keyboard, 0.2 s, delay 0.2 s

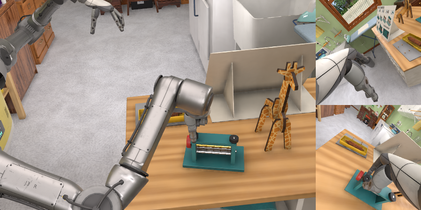R 56 645 801, -1 100 1, 17 -1 99, 12, tips 15 31 134, 16 69 136, 7 49 68, -11 47 60. L -256 492 1343, 0 100 0, -98 0 -17, 104, tips 9 10 133, 25 -112 135, 6 -113 135, -11 -113 131. Camera 758, -5 55 83, 100 8 0

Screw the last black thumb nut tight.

R> r1 e17 x12
